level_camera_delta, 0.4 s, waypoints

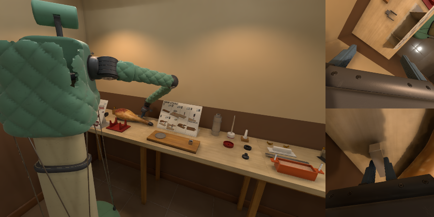R -219 662 1651, -34 93 14, -39 0 -92, 21. L -866 109 1771, 8 100 0, 5 0 -100, 110. Base. Camera 695, 1 32 95, 100 -3 0

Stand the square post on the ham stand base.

R591422388484500466487 L500499499500500500500 B500500500
